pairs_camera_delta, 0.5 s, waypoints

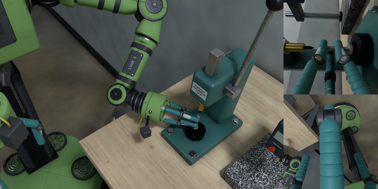R -234 117 501, -1 66 75, -79 45 -41, 102. L 146 71 778, 93 29 -23, -20 92 34, 15. Camera 720, 1 -66 -75

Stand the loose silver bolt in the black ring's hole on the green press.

R: position x=+0 y=+0 z=+0 | L: position x=+1 y=+9 z=+10 rotation rx=+0.1 ry=+0.0 rz=+0.1 grip=-15
